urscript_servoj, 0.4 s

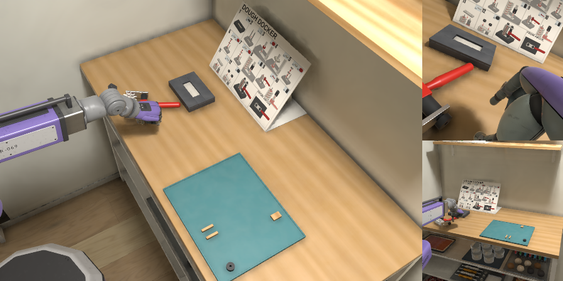R joints 11 82 39 4 -42 15, 685 -91 68, 12 21 -97, 91 -41 2, 24, tips 15 18 122, 16 78 123, 6 36 87, -9 31 78, -18 32 70. Torso joints 708. Base. Camera 133 -940 1172, 45 44 -78, 70 -71 0
servoj([0.1984, 1.4329, 0.039, 0.0742, -0.7303, 0.2643])
rq_move(189)
set_thumb([0.015, 0.018, 0.122])
set_index([0.016, 0.078, 0.123])
set_middle([0.006, 0.036, 0.087])
set_ring([-0.009, 0.031, 0.078])
set_little([-0.018, 0.032, 0.070])
set_torso([0.708])
set_base([0.000, 0.000, 0.0000])

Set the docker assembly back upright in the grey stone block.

servoj([0.2150, 1.4000, 0.025, 0.2067, -0.6741, 0.3995])
rq_move(196)
set_thumb([0.015, 0.019, 0.122])
set_index([0.015, 0.074, 0.123])
set_little([-0.018, 0.033, 0.071])
